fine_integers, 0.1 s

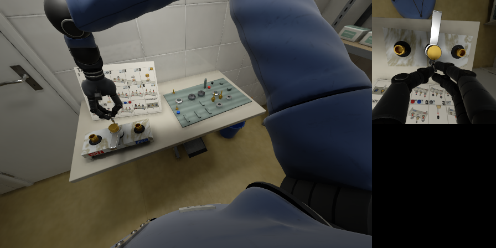R 626 196 172, -4 14 -99, -4 99 14, 0, tips 0 -10 176, 15 10 178, -15 5 177. Base. Camera 131 -24 591, 62 -18 -77, -28 -96 0
62619,19590,17150,704,-30961,-2202,0,0,-958,17608,1517,983,17789,-1517,486,17682,0,0,0

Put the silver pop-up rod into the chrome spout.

62589,19732,16550,696,-30972,-1990,0,0,-572,17423,1517,526,17606,-1517,356,17622,2,-1,0
